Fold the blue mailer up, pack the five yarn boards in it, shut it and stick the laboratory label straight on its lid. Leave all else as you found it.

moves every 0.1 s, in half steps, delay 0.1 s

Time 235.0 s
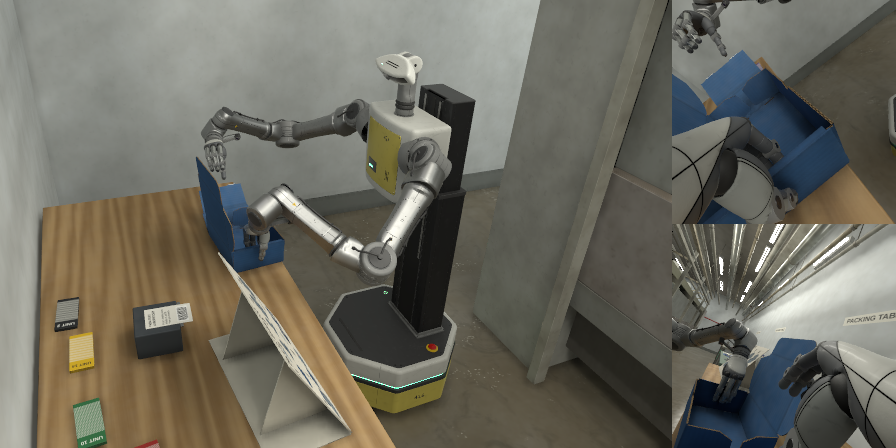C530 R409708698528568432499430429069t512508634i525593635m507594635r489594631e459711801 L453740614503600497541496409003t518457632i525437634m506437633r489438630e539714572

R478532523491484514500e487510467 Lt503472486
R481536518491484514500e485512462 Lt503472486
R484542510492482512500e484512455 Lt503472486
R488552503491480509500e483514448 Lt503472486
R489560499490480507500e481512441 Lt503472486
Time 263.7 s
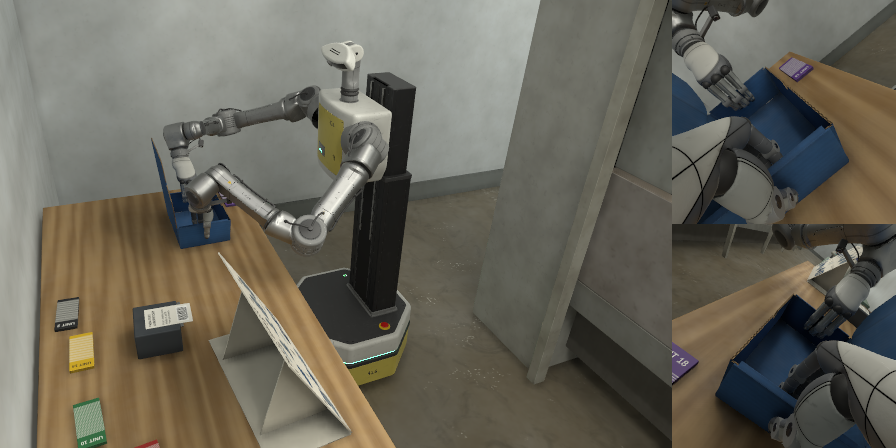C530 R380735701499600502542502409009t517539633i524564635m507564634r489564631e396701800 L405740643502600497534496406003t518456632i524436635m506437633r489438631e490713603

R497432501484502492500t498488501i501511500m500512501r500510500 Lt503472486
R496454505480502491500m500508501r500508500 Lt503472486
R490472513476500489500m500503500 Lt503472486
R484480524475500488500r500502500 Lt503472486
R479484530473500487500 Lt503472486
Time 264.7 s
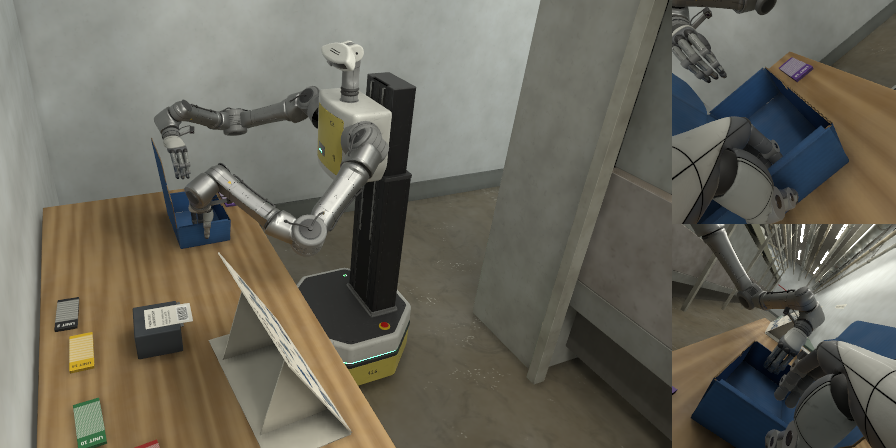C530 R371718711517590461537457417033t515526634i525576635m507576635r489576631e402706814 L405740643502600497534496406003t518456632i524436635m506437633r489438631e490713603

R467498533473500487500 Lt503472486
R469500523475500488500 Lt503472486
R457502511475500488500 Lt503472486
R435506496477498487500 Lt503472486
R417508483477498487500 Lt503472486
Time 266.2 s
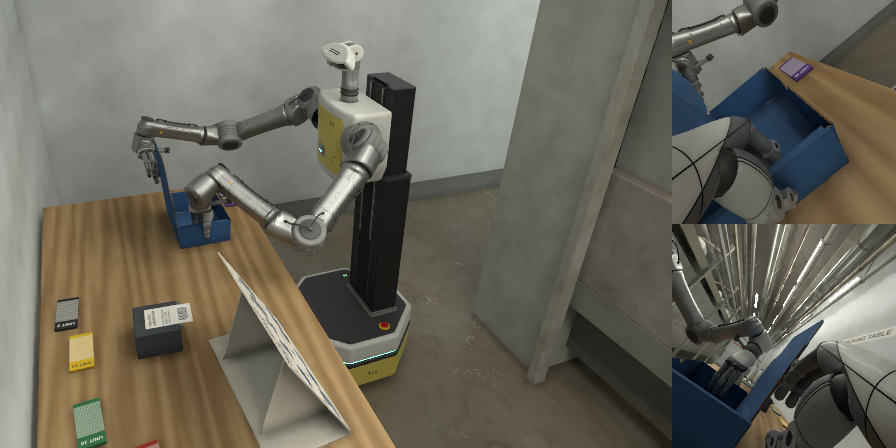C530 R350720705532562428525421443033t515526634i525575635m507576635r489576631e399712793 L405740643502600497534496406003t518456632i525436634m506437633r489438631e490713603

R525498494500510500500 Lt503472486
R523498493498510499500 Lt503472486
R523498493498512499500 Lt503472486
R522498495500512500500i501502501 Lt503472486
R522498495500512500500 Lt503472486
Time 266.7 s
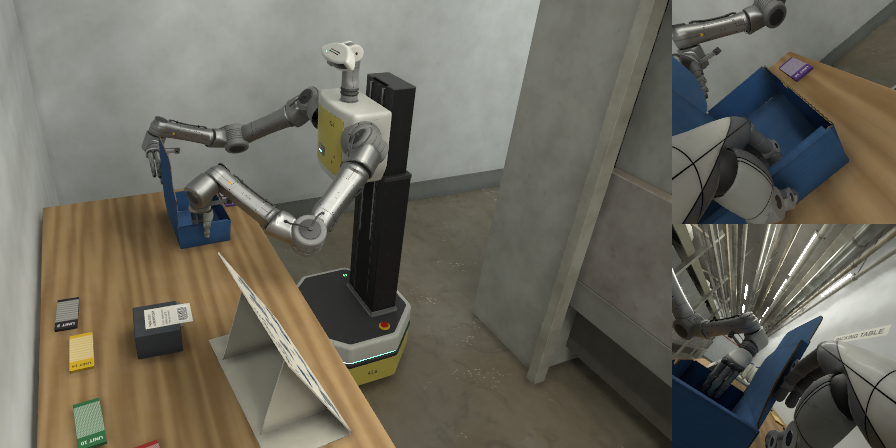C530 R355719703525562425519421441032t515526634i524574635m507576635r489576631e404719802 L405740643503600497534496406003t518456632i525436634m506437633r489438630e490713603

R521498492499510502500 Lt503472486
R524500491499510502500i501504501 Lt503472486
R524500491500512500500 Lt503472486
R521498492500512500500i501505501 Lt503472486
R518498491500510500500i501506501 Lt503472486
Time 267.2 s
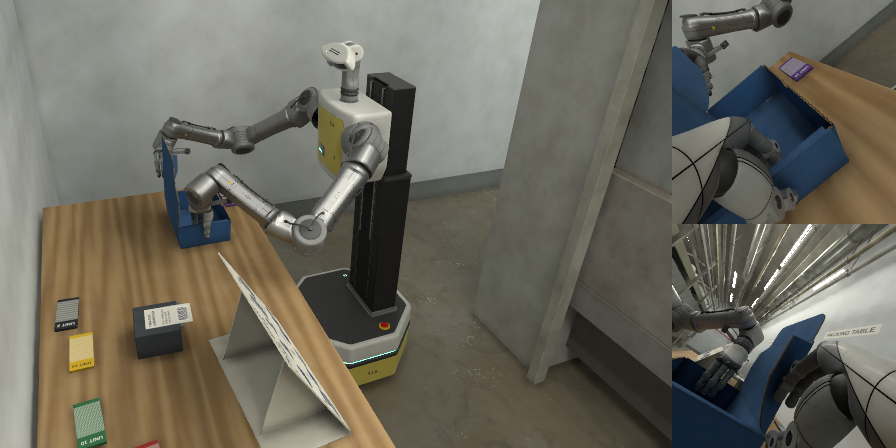C530 R360719702516562423512421440032t515526634i524573635m507576635r489576631e409723809 L406740643503600497534496406003t518457632i525437634m506437633r489438630e490713603

R516498490500510500500 Lt503472486
R517500488500512500500 Lt503472486
R517500488500512500500i501505501 Lt503472486
R515500487500512500500e508500515 Lt503472486
R514500484499510502500e505498513 Lt503472486
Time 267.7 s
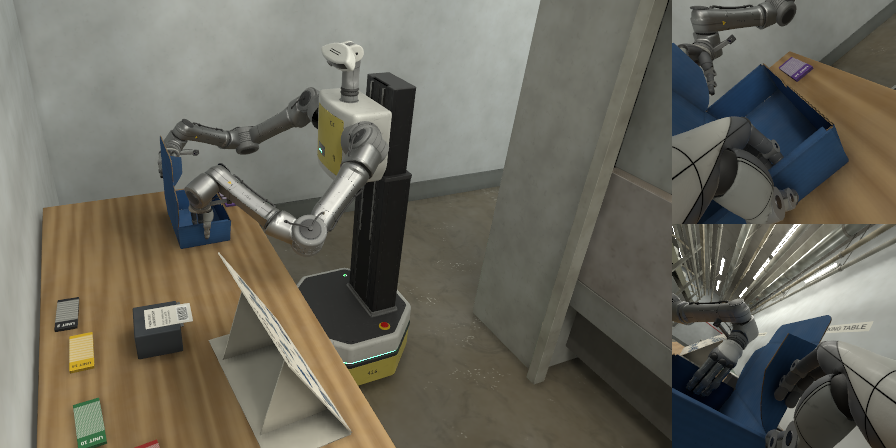C530 R364718700509562422506421439034t515526634i525576636m507576635r489576631e413725814 L406740643503600497534496406003t517457632i525437634m506437633r489438630e490713603

R513500486499508502500e503500508 Lt503472486
Re501504503 Lt503472486
Ri501503500 Lt503472486
R501500498 Lt503472486
Ri501502500 Lt503472486
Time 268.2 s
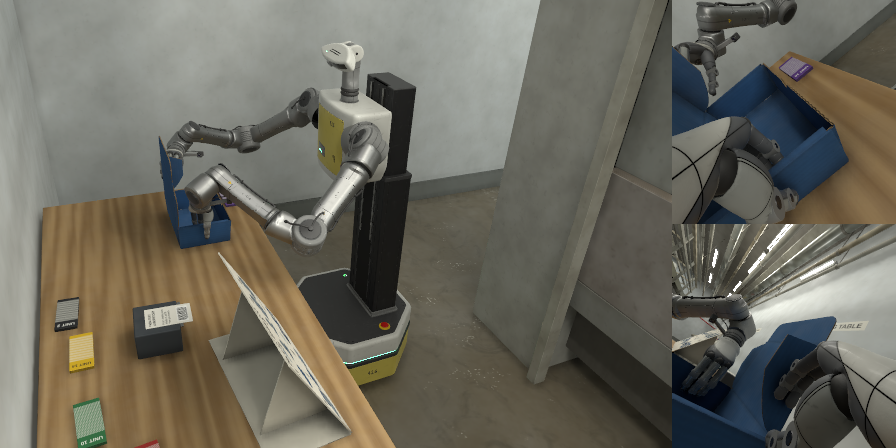C530 R365718698505561421503421439034t515526634i525577636m507576635r489576631e414725817 L406740643503600497534496406003t517457632i525437634m506437633r489439630e490713603

Lt503472486
Rt500498500i501504500m500502500r500502500 Lt503472486
R497496516503506499500t499497500i500505500m500503500r500503500 Lt503472486
R495490540506512501500i500506500 Lt503472486
R492482554511516501500 Lt503472486
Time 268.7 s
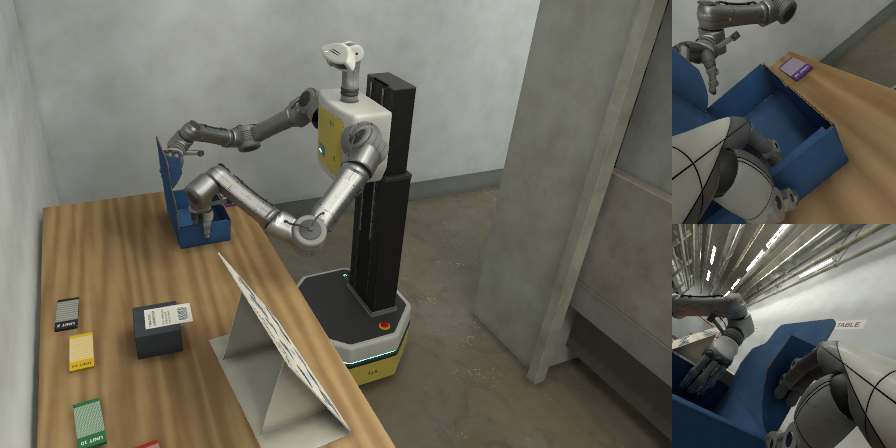C530 R365718701503562422501422438038t514524634i525579635m507578635r489578631e414725819 L406740643503600497534496406003t517457632i525437634m506437633r489439630e490713603

R489474557513522500500 Lt503472486
R490470546514526498500i500501501 Lt503472486
R493468530515528496500i500499500 Lt503472486
R496464518515528496500i499497500 Lt503472486
R499458513515526496500 Lt503472487
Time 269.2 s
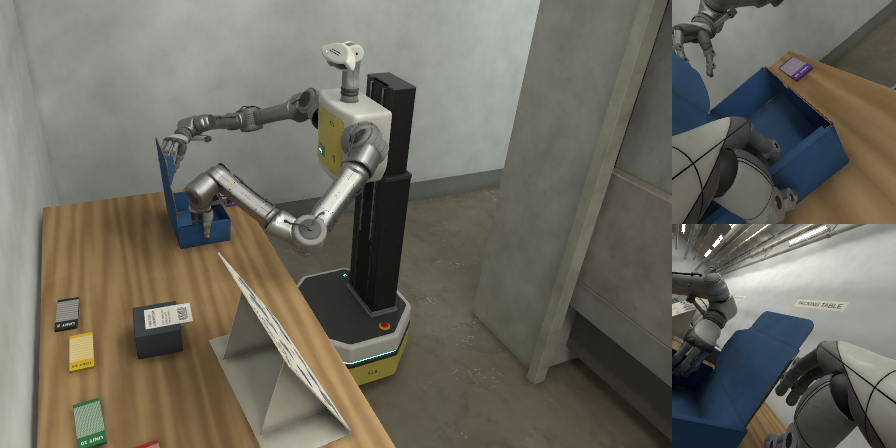C530 R362712712490571430487429430041t514523634i525582636m507579635r489579631e415710836 L405740644503600497534496406003t518457632i525437634m506437633r489438630e490713603

R500456509513526495500i500498500 Lt503472487
R497456505513528495500 Lt503472486
R496458503512530497500 Lt503472486
R496458500514530498500 Lt503472486
R496460498515530496500 Lt503472486
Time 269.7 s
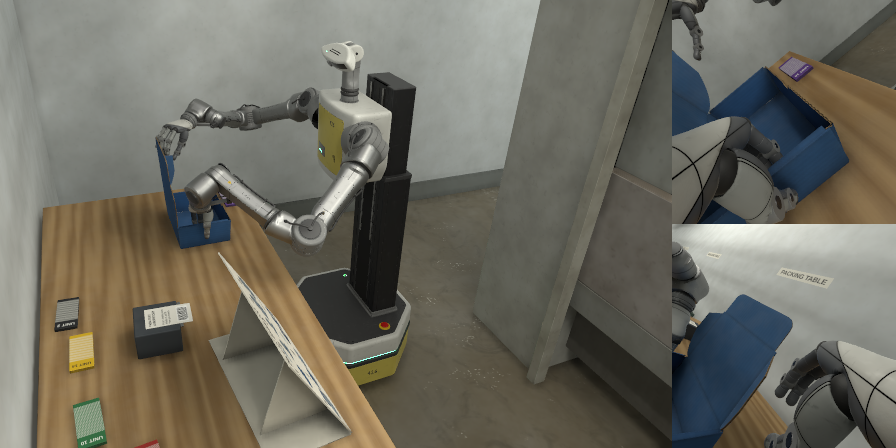C530 R360701716476580445465440428040t514523634i525579635m507579635r489579631e414708836 L405740644503600497534496406003t518457632i525437634m506437633r489438630e490713603

R499460497514528493500 Lt503472486
R501462494512528493500 Lt503472486
R501462489512528493500 Lt503472486
R500464482511528490500 Lt503472486
R499464478511528490500 Lt503472486
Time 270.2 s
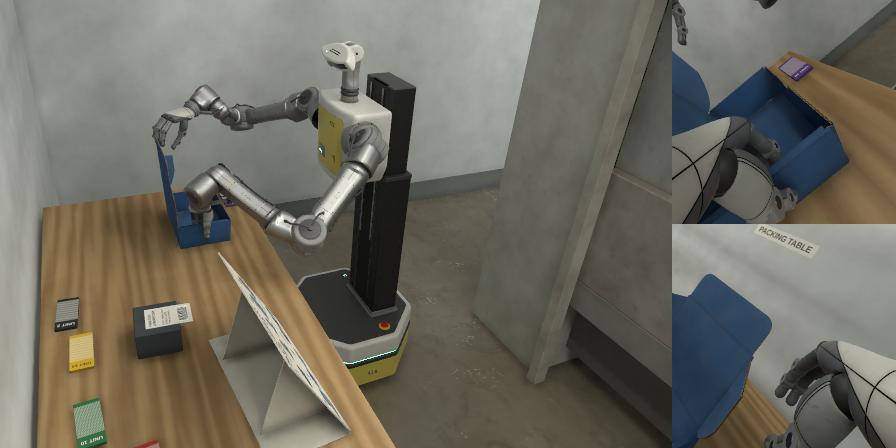C530 R360691715470587462443452434040t514523634i525579635m507579635r489579631e407705826 L405740644503600496534496406003t518457632i525437634m506437633r489438630e490713603

R499464473510530489500 Lt503472487
R497466468511530490500 Lt503472487
R498466462511528490500 Lt503472486
R498466457511528490500 Lt503472486
R498468457510526489500 Lt503472486
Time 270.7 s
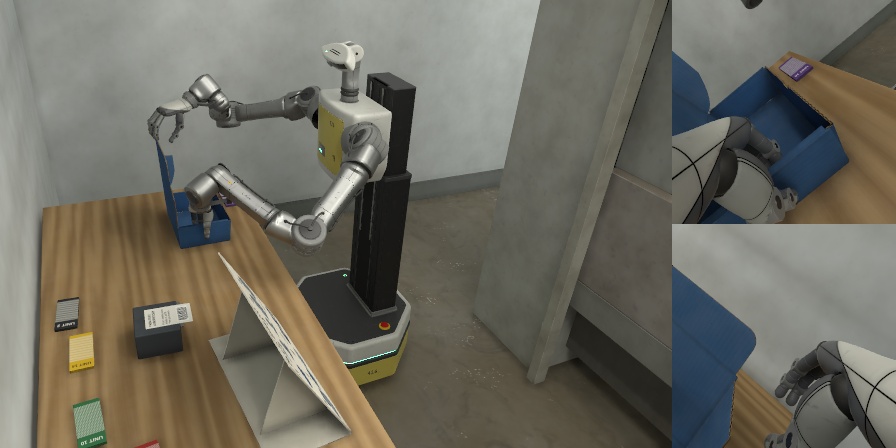C530 R359682708471593478423464448040t514523634i525579635m507579635r489579631e396695808 L405740644503600496534496406003t518457632i525437634m506437633r489438630e490713603

R502472459509524491500 Lt503472486
R503478466507520494500 Lt503472487
R504486473506514496500 Lt503472487
R502492486504508497500 Lt503472487
Lt503472486
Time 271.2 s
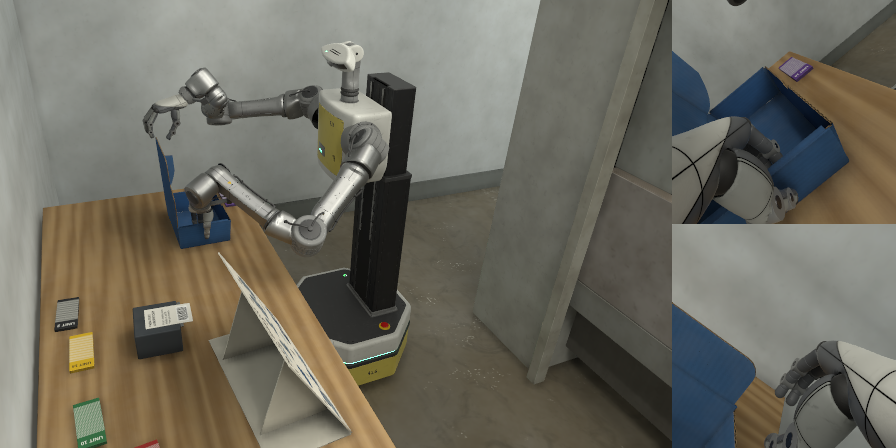C530 R359677699475596489412472461040t514523634i525579635m507579635r489579631e391686790 L405740643503600497534496406003t518457632i525437634m506437633r489438630e490713603

Lt503472486
Lt503472486
R501500498 Lt503472486
R506500483 Lt503472486
R513500464501500498500 Lt503472487
R519498440502500496500 Lt503472487
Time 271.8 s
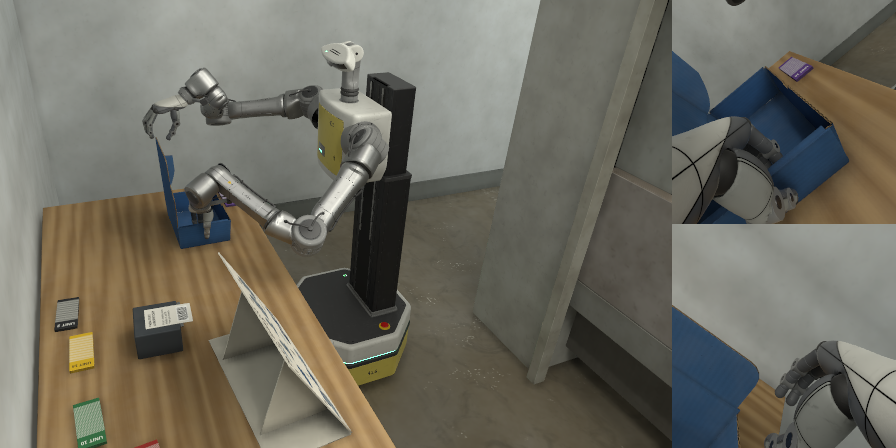C530 R359677698475596489412473461040t514523634i525579635m507579635r489579631e390685787 L405740644503600497534496406003t518457632i525437634m506437633r489438630e490713603

R524498421502500496500 Lt503472486
R526498411502500496500e503478418 Lt503472486
R526498411502500496500 Lt503472486
R525496419502500496500 Lt503472487
R523496427502500496500 Lt503472487
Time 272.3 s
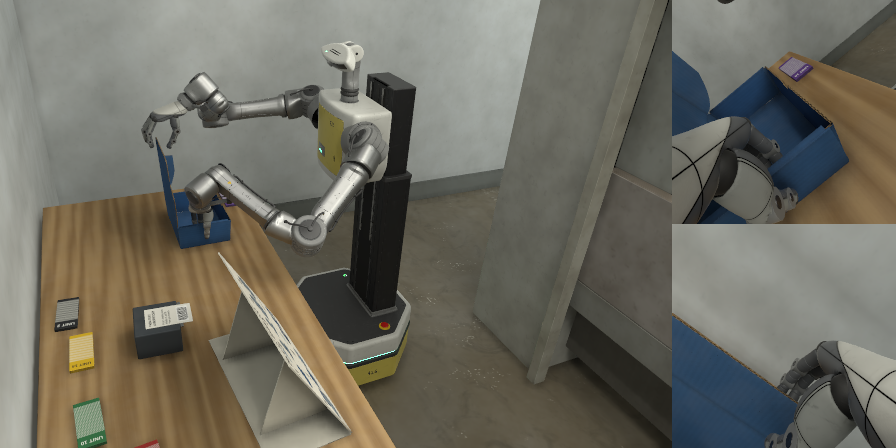C530 R365676678478597491411477461040t514523634i525579635m507579635r489579631e391681768 L406740643503600497534496406003t518456632i525437634m506437633r489438630e490713603

R519496440 Lt503472487
R513498458498500499500 Lt503472486
R508500477498500499500 Lt503472486
Lt503472486
Lt503472486
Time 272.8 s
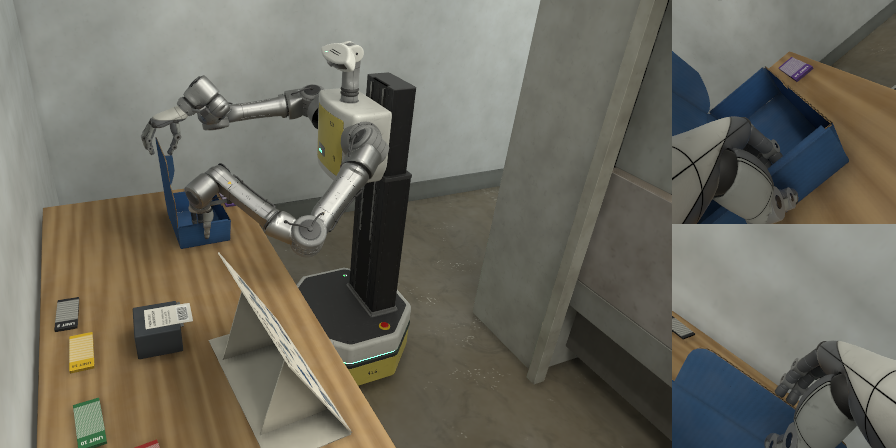C530 R369676664481598492410479461040t514523634i525579635m507579635r489579631e394678755 L406740643502600497534496406003t518456632i525436634m506437633r489438631e490713603

Lt503472487
Lt503472487
R500498500 Lt503472486
Rt500502500i500497500m500498500r500498500 Lt503472486
Rt501504500i500495500m500496500r500496500 Lt503472486
Ri500495500m500496500r500496500 Lt503472486
Rt501504500i500495500m500496500r500496500 Lt503472486
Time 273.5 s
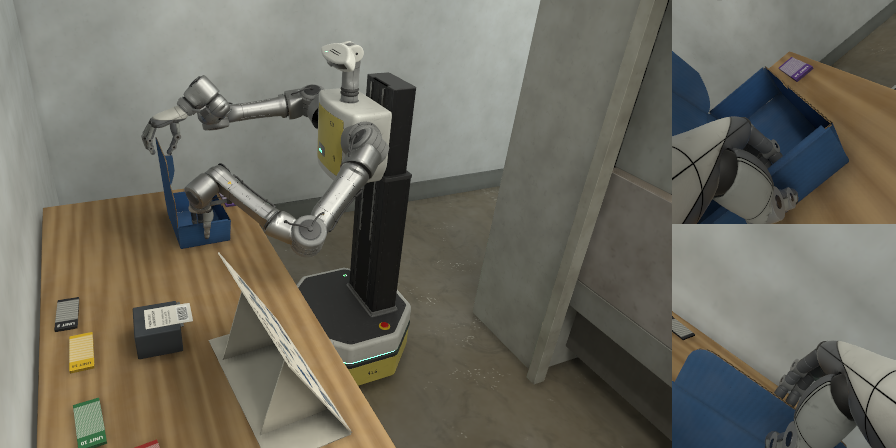C530 R369676664481598492410479461034t514526634i525575635m507576635r489576631e394678755 L406740643502600497534496406003t518456632i525436634m506437633r489438631e490713603

Ri500495500m500496500r500496500 Lt503472487
Rt500503500i500495500m500496500r500496500 Lt503472487
Rt500503500i500495500m500496500r500496500 Lt503472486
Rt500503500i500495500m500496500r500496500 Lt503472486
Rt501503500i500494500m500496500r500496500 Lt503472486
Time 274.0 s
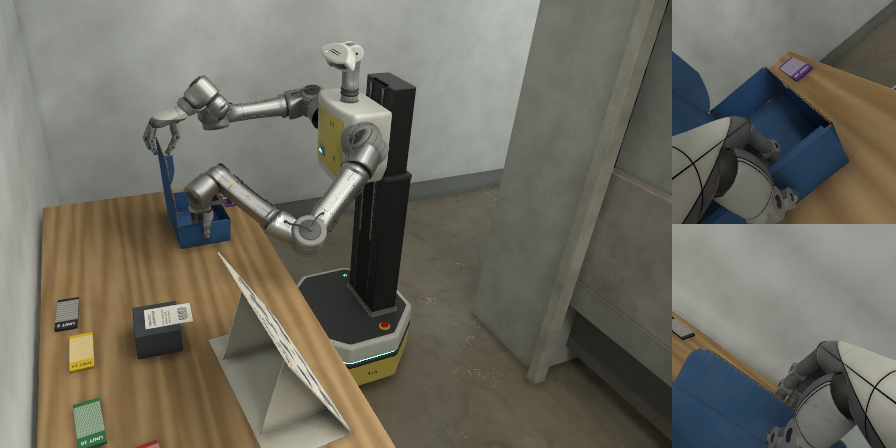C530 R369676664481598492410479461022t515530634i525568636m507570635r489570631e394678755 L406740643502600497534496406003t518456632i525436634m506437633r489438631e490713603

Rt501504500i500494500m500496500r500496500 Lt503472486
Ri500494499m500496500r500496500 Lt503472486
Rt501504500i500494499m500496500r500496500 Lt503472486
Rt501503500i500495500m500495500r500496500 Lt503472486
Rt501504500m500495500r500496500 Lt503472486
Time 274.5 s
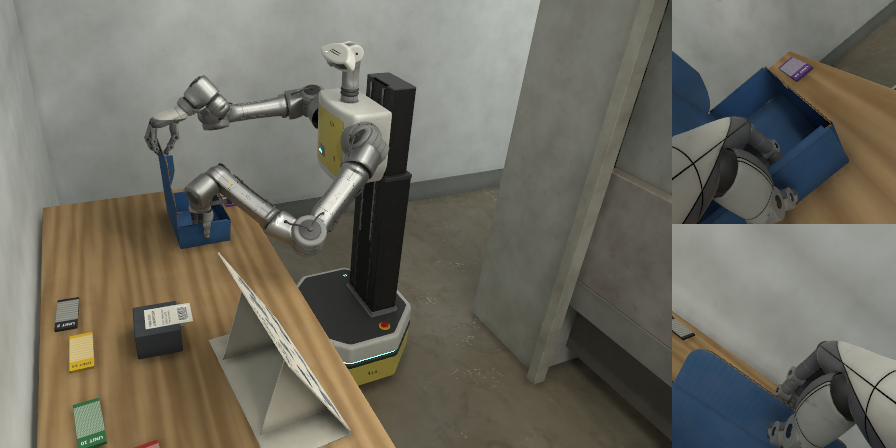C530 R369676664481598492410479461009t516535634i525559635m507563635r489563631e394678755 L406740643502600497534496406003t518456632i525436634m506437633r489438631e490713603

Rt501503500i499497500m500495500r500496500 Lt503472487
Rt501503500m500495500r500496500 Lt503472487
Rt501503501i500499500m500496500r500496500 Lt503472486
Rt500502501m500497500r500496500 Lt503472486
Rt501509497i499493498m500498499r500494500 Lt503472486
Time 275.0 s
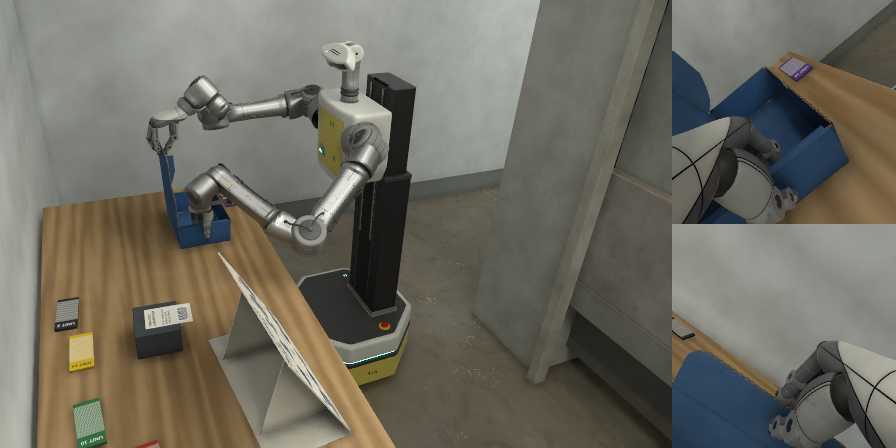C530 R369676664481598492410479461001t517539635i525556636m507557636r489558631e394678755 L406740643502600497534496406003t518456632i525436634m506437633r489438631e490713603

Rt502522490i497486494m499495496r500497499 Lt503472486
Rt504533483i495481490m499491494r500494497 Lt503472486
Rt504533484r500494497 Lt503472486
Rt504533484i495481491r500495498 Lt503472486
Rt504532484m499491496 Lt503472486
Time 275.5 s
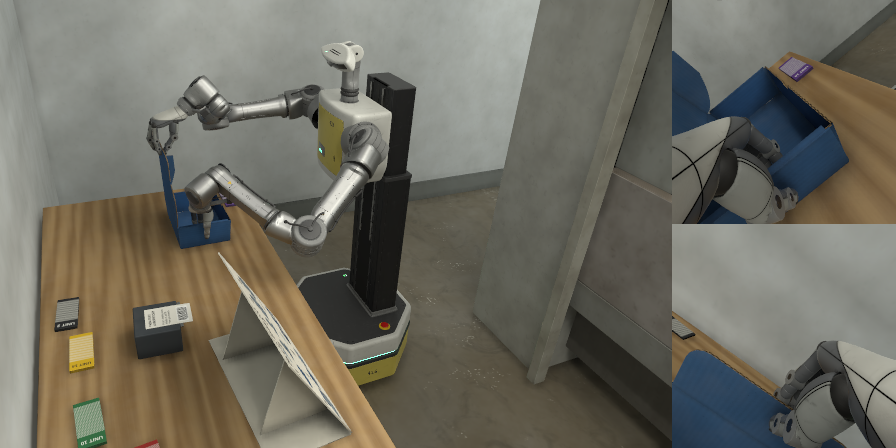C530 R369676664481598492410479461000t517541634i526554635m506555634r489556631e394678755 L406740643502600497534496406003t518456632i525436634m506437633r489438631e490713603

Rt504532484i495481491r500494497 Lt503472486
Rt503532485 Lt503472486
Rt503532484 Lt503472486
R501500503498502504500t503532485 Lt503472486
R505502504496502509500t503532485m500492496 Lt503472486
R507504508492502516500t503532484 Lt503472486
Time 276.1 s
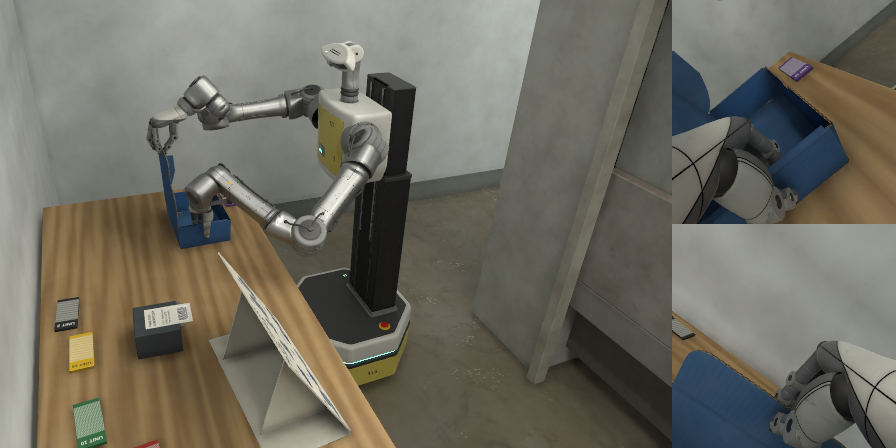C530 R369676664481598492411479461000t517541634i525554635m505555635r489556631e394678755 L406740643502600497534496406003t518456632i525436634m506437633r489438631e490713603

R508504511489502524500t503532485 Lt503472486
R513506510486502529500t503532485 Lt503472486
R515508511485500533500t503532485e496526531 Lt503472486
R516510512487500533500t503532484 Lt503472486
R516514512487500533500t503532484 Lt503472486
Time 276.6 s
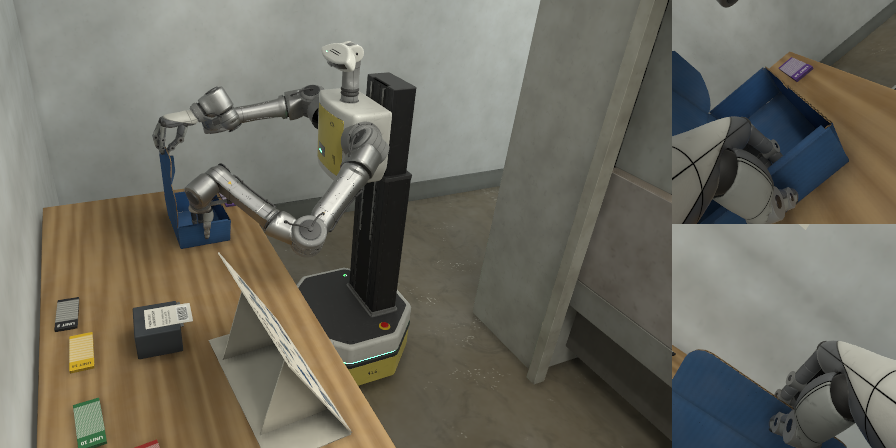C530 R372676666459589482418455465000t517541634i525554635m506555635r489556632e393684761 L406740643502600497534496406003t518456632i525436634m506437633r489438631e490713603

R516516512485502533500t503532484 Lt503472486
R513518510486502531500t502532484 Lt503472486
R511522510486500529500t502531485i495480490 Lt503472486
R511524510487500527500t502531485e502528523 Lt503472486
R511526510487502527500t502531485m500491495e503526521 Lt503472486
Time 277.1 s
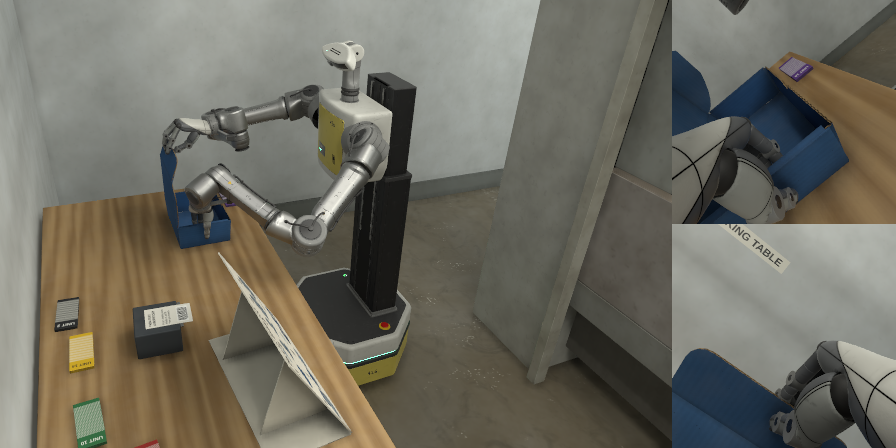C530 R376678667436571472434430472000t517542633i525555636m506556635r489557632e393691766 L406740643502600497534496406003t518456632i525436634m506437633r489438631e490713603

R509528509489502528500t502530485 Lt503472486
R507530508489500528500t502530486 Lt503472486
R506532507488500525500t502530486 Lt503472486
R506532507489500524500t501530486 Lt503472486
R506532507490502522500t501530486 Lt503472486
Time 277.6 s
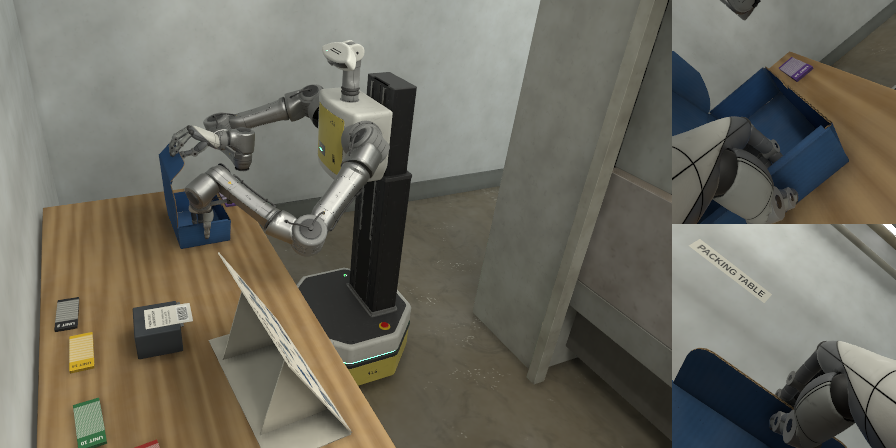C530 R379681669421550465454413481000t517542633i525555636m506556635r489557632e394697770 L406740643502600497534496406003t518456632i525436634m506437633r489438631e490713603

R504530506490502522500t501530486e505520509 Lt503472486
R502530505490500522500t501530486e503516508 Lt503472486
R502530505490500522500t501530486e505518509 Lt503472486
R500530504491500520500t501530486e506520507 Lt503472486
R498528504491500520500t501530485e506518505 Lt503472486
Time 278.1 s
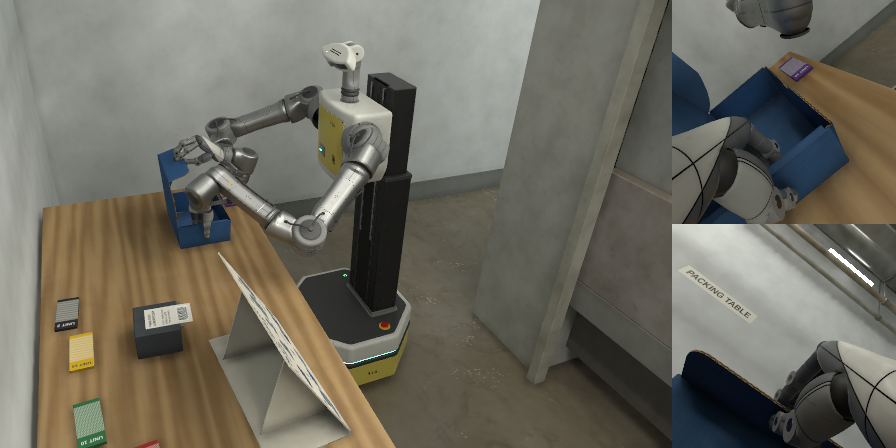C530 R381687670412528461474404489000t517542633i524555636m506556635r489556631e396702772 L406740643502600497534496406003t518456632i525436634m506437633r489438631e490713603

R496530503490500522500t501531485e506516501 Lt503472486
R495528502491502520500t501531485 Lt503472486
R495524502492502516500t501531485 Lt503472486
R495518502495500511500t501531485 Lt503472486
Rt501531485m500492496 Lt503472486
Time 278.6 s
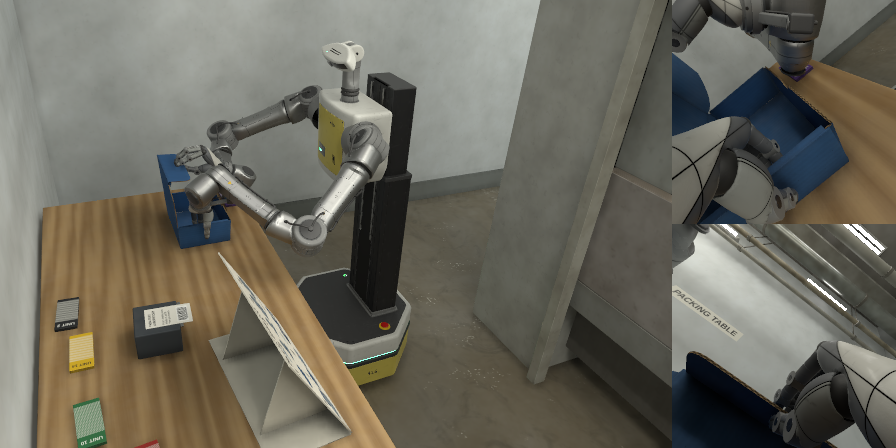C530 R381692670409508460492400498000t517542634i524555636m506555635r489555631e397706772 L406740643502600497534496406003t518456632i525436634m506437633r489438631e490713603

R496508503t501531485 Lt503472486
Rt501531485 Lt503472486
Rt500531485 Lt503472486
Rt500531485 Lt502476489i498515495
Rt500531485 L502510501t501490496i499506498m500502499r500501500
Rt500531485 L502504501t500501500i500500499m500499500r500499500
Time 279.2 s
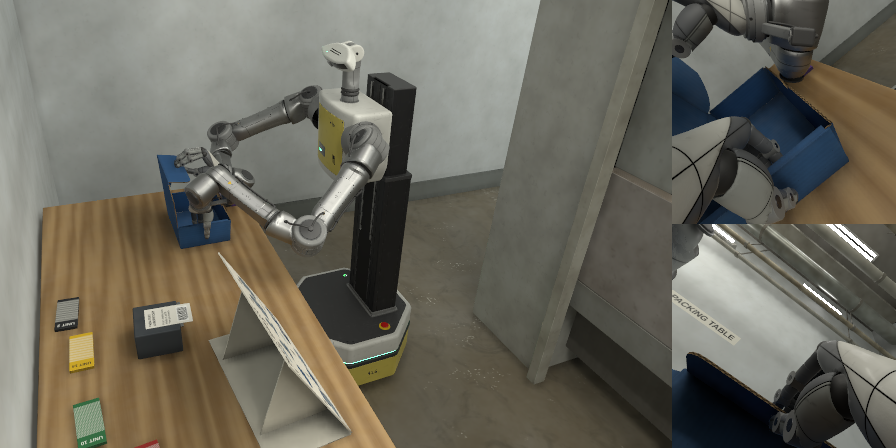C530 R381692670409505459495400499000t517541634i524555636m507555635r489555631e397706772 L406740643502600497534496406003t518456632i525436634m506437633r489438631e490713603

Rt500531485 L502500501i500499500
Rt500531485 L502492501r500499500
Rt500531485 L507474503502500501500t500501500i500499500m500499500r500499500
Rt500531485 L514454507505498503500t500502500i500499500m500498500r500498500
Rt500531485 L523436508512496503500t499508501i500495500m500494500r500493500
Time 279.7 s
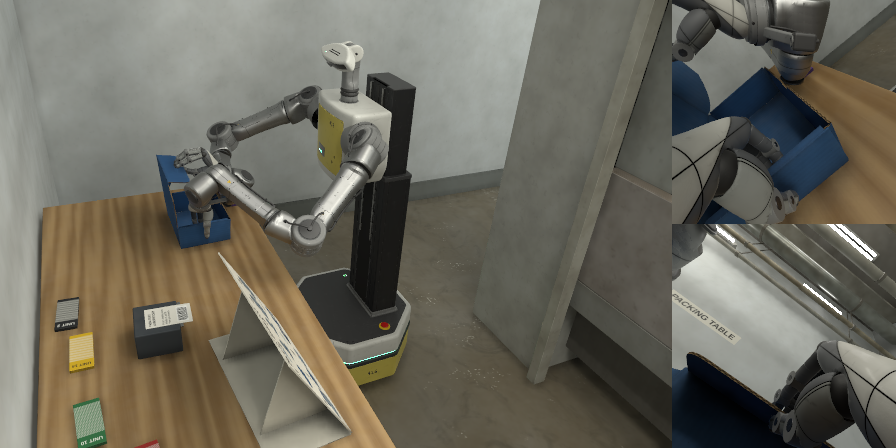C530 R380693670409505459495400499000t517541634i524555635m507555635r489555631e397706772 L406738643503600497534496406008t517458632i525433635m506434634r489436631e490712602

Rt500531485 L524428511515496505500t498513501i500489500m500489501r500489500
R499504502t500531485m499493497 L518440504519496507500t498512501m500491501
Rt500531485 L511460492523496508500t499508501i500496500m500496501
Rt500531485 L506474478528496511500i500501501
Rt500531485 L507480466530498512500t500502500
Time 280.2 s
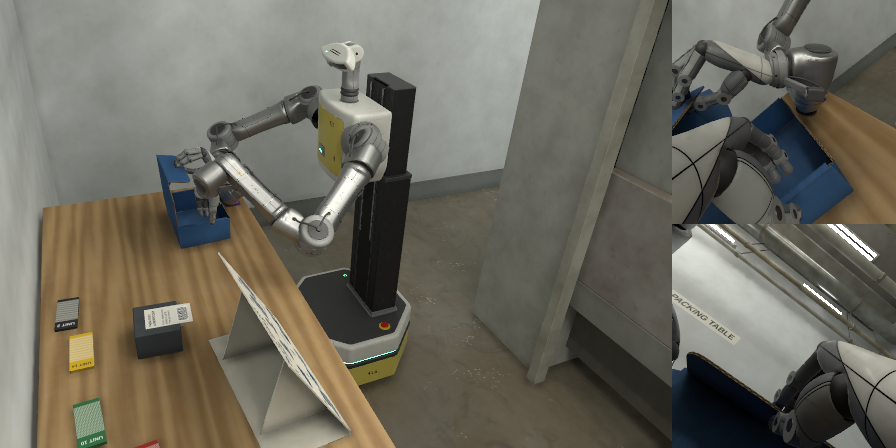C530 R381693670409505459495400499000t517541634i524555635m507555635r489555631e397706772 L410723644497599511537512408033t515472634i525422635m506423635r489424631e495710599

Rt500531485 L508482455530498512500t500501500
Rt500531485 L507486448528496511500
Rt500531485 L504490444527496513500
Rt500531485 L504492444527498513500
Rt500531485 L501496445528498511500
